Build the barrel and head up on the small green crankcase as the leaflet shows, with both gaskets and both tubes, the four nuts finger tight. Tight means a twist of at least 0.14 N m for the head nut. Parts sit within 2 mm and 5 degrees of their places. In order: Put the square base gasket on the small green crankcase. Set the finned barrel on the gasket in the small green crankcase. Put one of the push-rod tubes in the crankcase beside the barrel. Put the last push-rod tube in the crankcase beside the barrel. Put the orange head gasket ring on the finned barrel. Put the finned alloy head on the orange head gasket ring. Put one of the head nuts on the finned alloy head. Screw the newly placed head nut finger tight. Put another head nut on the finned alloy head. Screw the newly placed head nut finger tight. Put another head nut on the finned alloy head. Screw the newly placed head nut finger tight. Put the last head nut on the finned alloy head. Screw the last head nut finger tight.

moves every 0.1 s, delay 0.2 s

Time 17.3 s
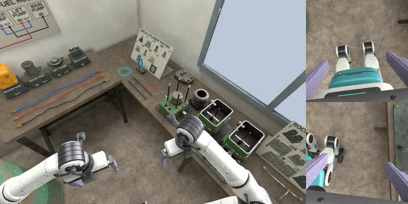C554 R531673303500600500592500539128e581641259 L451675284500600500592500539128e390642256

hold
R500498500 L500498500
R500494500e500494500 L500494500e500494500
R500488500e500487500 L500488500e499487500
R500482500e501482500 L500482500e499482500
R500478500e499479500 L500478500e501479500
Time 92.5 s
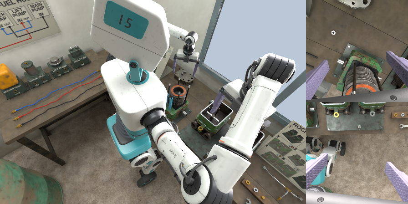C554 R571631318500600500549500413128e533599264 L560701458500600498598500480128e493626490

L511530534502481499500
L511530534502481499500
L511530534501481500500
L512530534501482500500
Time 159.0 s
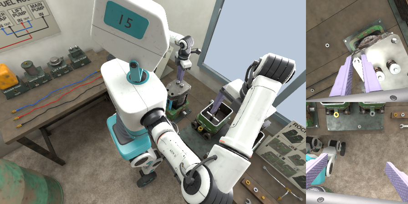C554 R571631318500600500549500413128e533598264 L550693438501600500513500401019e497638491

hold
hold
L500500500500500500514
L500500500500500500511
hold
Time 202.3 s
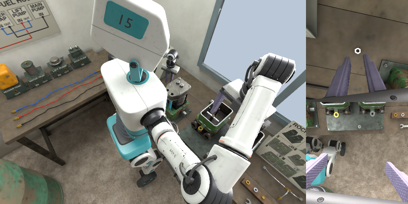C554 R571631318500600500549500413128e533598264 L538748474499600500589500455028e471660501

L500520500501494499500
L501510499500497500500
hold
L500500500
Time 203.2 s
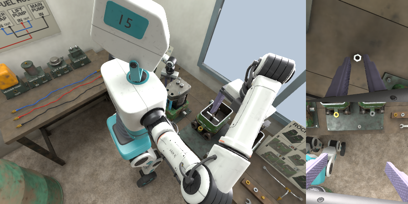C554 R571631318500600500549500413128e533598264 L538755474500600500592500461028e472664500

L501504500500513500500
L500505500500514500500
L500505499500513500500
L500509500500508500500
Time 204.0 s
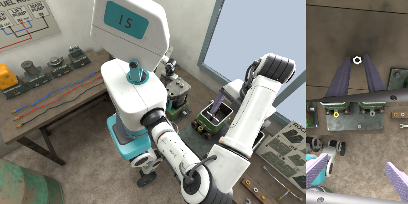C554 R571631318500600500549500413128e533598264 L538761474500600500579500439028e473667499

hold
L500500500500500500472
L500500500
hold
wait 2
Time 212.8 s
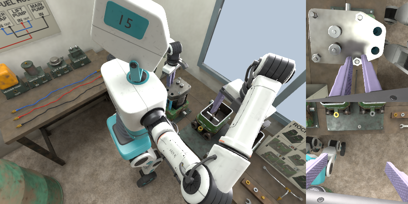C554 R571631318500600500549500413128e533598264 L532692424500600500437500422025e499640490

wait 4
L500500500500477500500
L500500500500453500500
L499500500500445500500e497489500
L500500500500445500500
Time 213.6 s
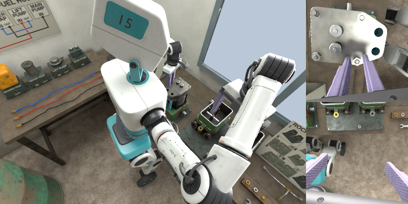C554 R571631318500600500549500413128e533598264 L532692424500600500467500406025e499639490

L500500500500445500500
L500500500500445500500
L500500500500445500500e497490500
L500500500500444500500
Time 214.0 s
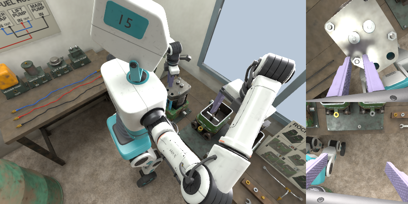C554 R571631318500600500549500413128e533598264 L532692424500600500548500412025e498635490

L500499500499444500500
L500499500499445500500e495488500
L500500500500445500500
L500500500500445500500
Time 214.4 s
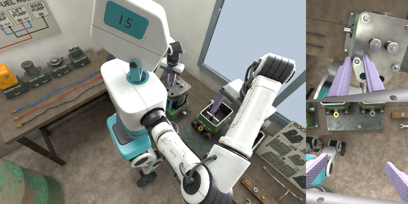C554 R571631318500600500549500413128e533598264 L532692424500600500594500467025e496630490

L500500499500445500500
L500500500500445500500e496488498
L500500500500445500500
L500500500500444500500
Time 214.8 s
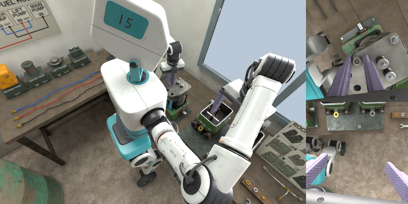C554 R571631318500600500549500413128e533598264 L532692424500600500588500548025e495625489

L500500500500444500500
L500500500500445500500e496486497
L500500500500445500500
L500500500500445500500
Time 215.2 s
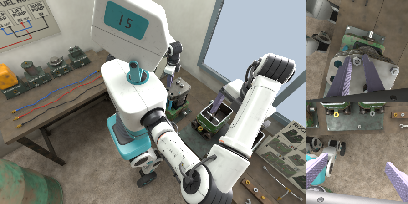C554 R571631318500600500549500413128e533598264 L532692424500600500523500597025e493620488

L500500500500445500500
L500500500500445500500e495485495
L500499500500445500500
L500499500501447500475
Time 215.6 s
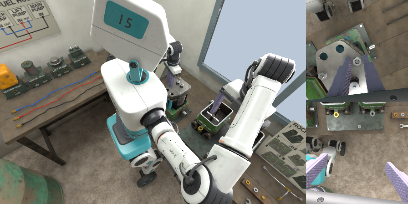C554 R571631318500600500549500413128e533598264 L532692424500600500435500576025e491614486

L500500500501456500500
L500500500500468500500
L500500500500483500500
hold
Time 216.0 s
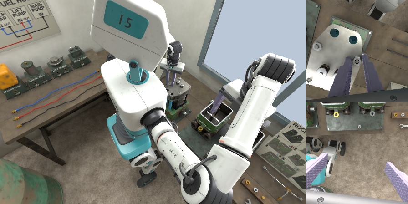C554 R571631318500600500549500413128e533598264 L532692424500600500402500520016e490609484

hold
L500500500500500500500
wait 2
L500500500500523500500
L500500500500545500500
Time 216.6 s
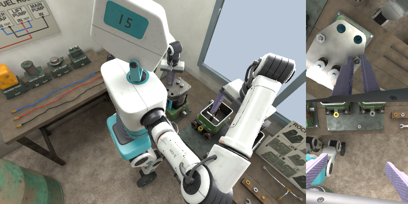C554 R571631318500600500549500413128e533598264 L532692424500600500401500515016e490609484

L500500500500552500500e503512505
L500500500500553500500
L500500500500553500500
L500500500500553500500
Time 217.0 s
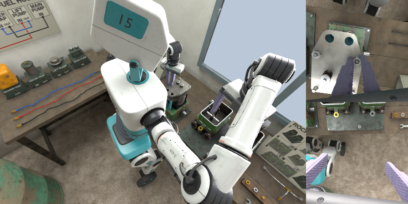C554 R571631318500600500549500413128e533599264 L532692424500600500437500577016e491614486

L500500500500553500500e503511504
L500500500500553500500
L500500500500553500500
L500500500500553501500
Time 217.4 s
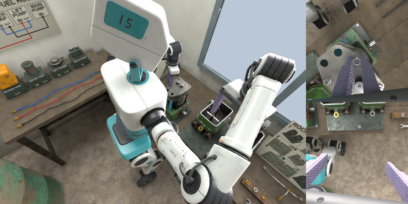C554 R571631318500600500549500413128e533598264 L532692424500600500502500600016e493620488

L500500500500554501500e503509502
L500500500500554500500
L500500500500553500500
L500500500500553500500
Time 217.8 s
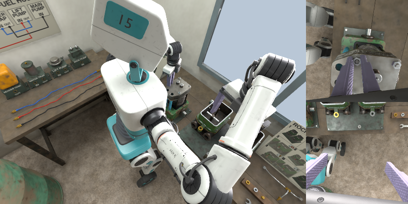C554 R571631318500600500549500413128e533599264 L532692424500600500574500568016e495625489

L500500500500553500500
L500500500500553500500e502507501
L500500500500553500500
L500500500500553500500
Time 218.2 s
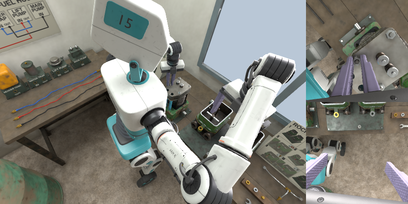C554 R571631318500600500549500413128e533598264 L532692424500600500600500494016e496629489

L500500500500553500500
L500500500500553500500
L500500500500554500500e502507500
L500500500500554500500
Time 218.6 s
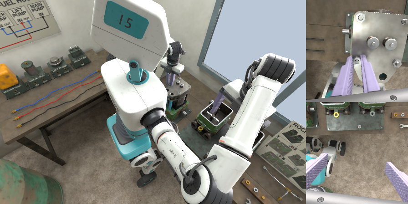C554 R571631318500600500549500413128e533598264 L532692424500600500565500424016e497634490

L500500500500553500500
L500500500500553500500
L500500500500553500500
L500500500500549500514e502505499
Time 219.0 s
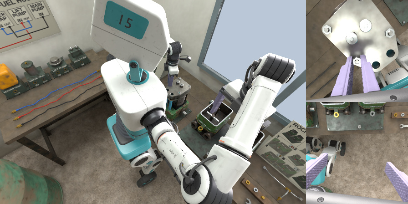C554 R571631318500600500549500413128e533598264 L532692424500600500480500402016e498638490

L500500500500531500509
hold
L500500500500502500500
hold
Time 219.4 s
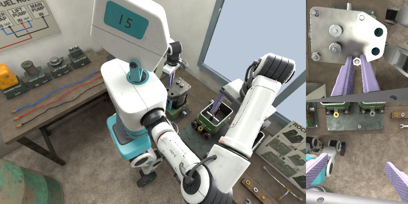C554 R571631318500600500549500413128e533598264 L532692424500600500437500422016e499640490

hold
hold
hold
L500500500500476500500
L500500500500453500500
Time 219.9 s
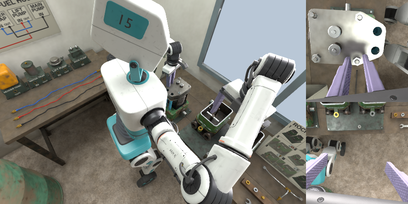C554 R571631318500600500549500413128e533598264 L532692424500600500440500420025e499640490

L500500500500445500500
L500500500500445500500e498489499
L500500500500445500500
L500500500500445500500
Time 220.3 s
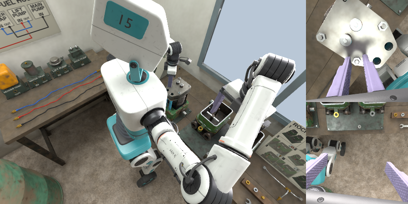C554 R571631318500600500549500413128e533598264 L532692424500600500508500400025e498636490

L500500500500445500500
L500500500500444500500e496489501
L500500500499444500500
L500500500499445500500
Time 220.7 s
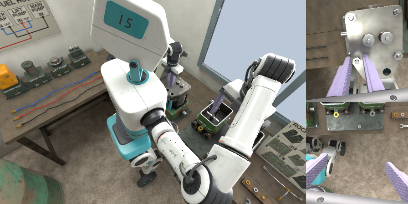C554 R571631318500600500549500413128e533598264 L532692424500600501585500448025e497632489

L500500500500445500500e497489499
L500500500500445500500
L500499499500445500500
L500500500500445500500e496488499
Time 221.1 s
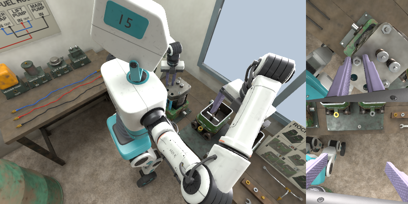C554 R571631318500600500549500413128e533598264 L532692424500600500598500518025e496628489

L500500500500445500500
L500500500500445500500
L500500500500444500500
L500500500500444500500e495487498
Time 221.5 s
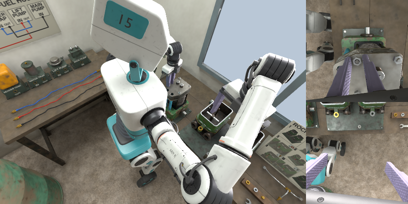C554 R571631318500600500549500413128e533598264 L532692424500600500553500585025e494623488

L500499500500445499500
L500500500500445500500
L499500500500445500500
L500500500500445500500e496485494
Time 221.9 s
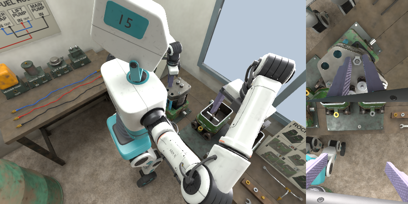C554 R571631318500600500549500413128e533598264 L532692424500600500462500592025e492618487

L500500500500445500500
L500499500500446500475
L500500500500456500500
L500500500500469500500
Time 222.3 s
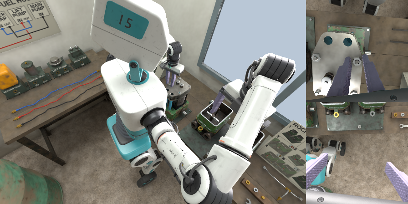C554 R571631318500600500549500413128e533598264 L532692424500600500410500544025e490612485

L500500500500483500500
hold
hold
hold
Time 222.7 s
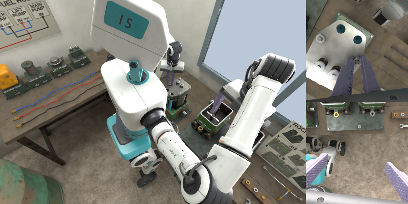C554 R571631318500600500549500413128e533598264 L532692424500600500401500515016e490610484

hold
L500500500500522500500
L500500500500545500500e503509504
L500500500500553500500
L500500500500553500500
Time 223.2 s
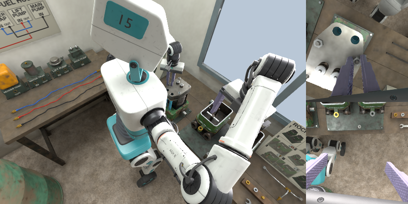C554 R571631318500600500549500413128e533598264 L532692424500600500412500547016e491612485

L500500500500553500500
L500500500500553500500
L500500500500553500500e503511503
L500500500500553500500
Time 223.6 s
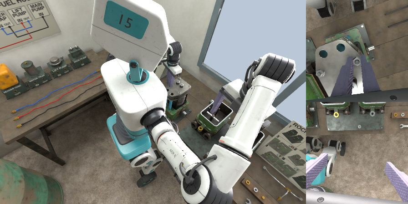C554 R571631318500600500549500413128e533598264 L532692424500600500472500596016e493618487

L500500500500553500500
L500500500500553500500
L500500500500553500500e503509502
L500500499500554500500
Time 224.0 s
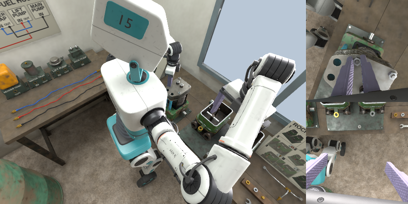C554 R571631318500600500549500413128e533598264 L532692424500600500550500587016e494623489

L500500499500554500500
L500500499500553501500
L500500499500553501500e502508502
L500500499499553500500
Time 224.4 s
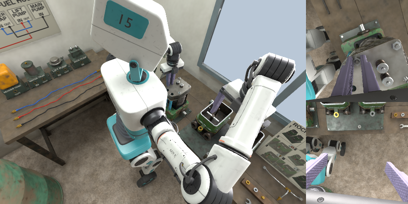C554 R571631318500600500549500413128e533598264 L532692424500600501597500524016e496628489

L500500499499553500500
L500500499500553500500
L500500499500553500500
L500500499500554501500e503507500
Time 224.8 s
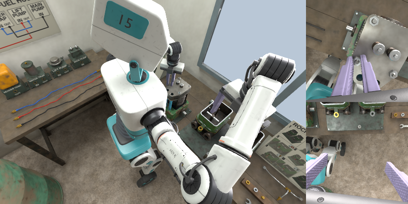C554 R571631318500600500549500413128e533598264 L532692424500600500585500447016e497632490

L500500499500554501500
L499500499500553500500
L499500500500553500500
L499500500500553500500
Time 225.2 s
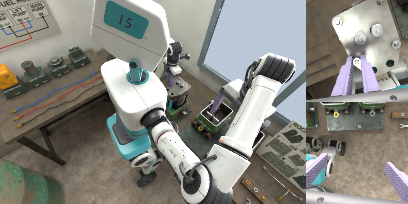C554 R571631318500600500549500413128e533598264 L532692424500600500520500402016e498636490

L499500500500553500500e502506499
L500500500500550500514
L500500500500531500509
L500500500500511500500
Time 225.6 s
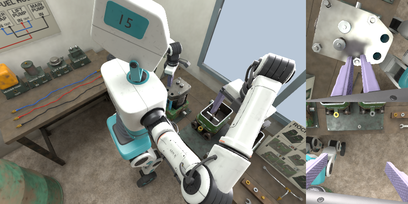C554 R571631318500600500549500413128e533598264 L532693424500600500440500420016e499640490

hold
hold
hold
hold
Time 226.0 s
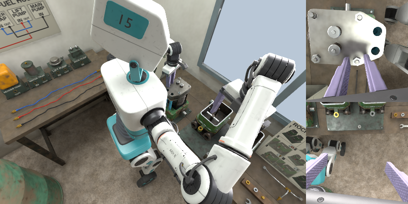C554 R571631318500600500549500413128e533598264 L532693424500600500437500422025e499640490

hold
L500500500500477500500
L500500500500453500500
L499500500500445500500e497488500
L499500500500445500500
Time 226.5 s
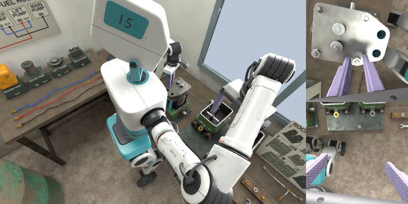C554 R571631318500600500549500413128e533598264 L532693424500600500477500403025e499639490

L500499500500445500500
L501500500499445500500
L501500500499444500500
L500500500500444500500e497489500
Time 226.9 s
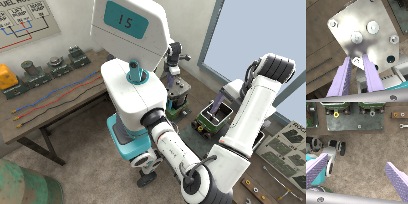C554 R571631318500600500549500413128e533598264 L532693424500600500556500417025e498635490

L500500500500445500500
L499500500500445500500
L500500500499445500500e495489500
L500500500500445500500
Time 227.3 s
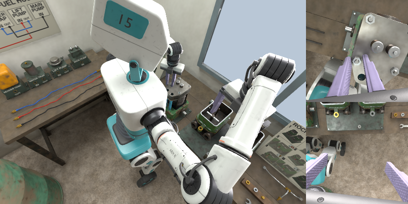C554 R571631318500600500549500413128e533598264 L532693424500600500599500487025e497631489

L500499500500445500500
L500500500500445500500
L500500500500444500500
L500500500500444500500e496487498
